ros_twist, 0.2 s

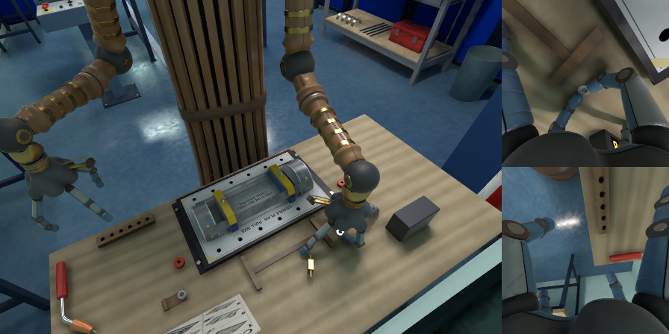R 300 -521 150, 0 0 -100, 76 -64 0, 149, tips 0 -84 179, 144 0 159, 0 85 179, -146 0 158. L 532 260 0, 0 0 -100, -97 -25 0, 18, tips 0 18 163, 145 0 158, 0 -20 163, -145 0 158. Base. Camera 885 -69 813, -65 11 -75, 23 97 -6

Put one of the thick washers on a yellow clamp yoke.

right_twist: {linear: {x: 0.000, y: 0.000, z: 0.000}, angular: {x: 0.00, y: 0.00, z: 0.00}}
right_gripper: {position: 0.150}
right_thumb: {thumb_x: 0.000, thumb_y: 0.000, thumb_z: 0.000}
right_index: {index_x: 0.000, index_y: 0.000, index_z: 0.000}
right_middle: {middle_x: 0.000, middle_y: 0.000, middle_z: 0.000}
right_ring: {ring_x: 0.000, ring_y: 0.000, ring_z: 0.000}
left_twist: {linear: {x: 0.000, y: 0.000, z: 0.000}, angular: {x: 0.01, y: 0.00, z: 0.04}}
left_gripper: {position: 0.003}
left_thumb: {thumb_x: 0.000, thumb_y: -0.005, thumb_z: -0.004}
left_index: {index_x: -0.026, index_y: 0.000, index_z: 0.018}
left_middle: {middle_x: 0.000, middle_y: 0.008, middle_z: -0.004}
left_ring: {ring_x: 0.027, ring_y: 0.000, ring_z: 0.017}
cmd_vel: {linear: {x: 0.000, y: 0.000}, angular: {z: 0.00}}
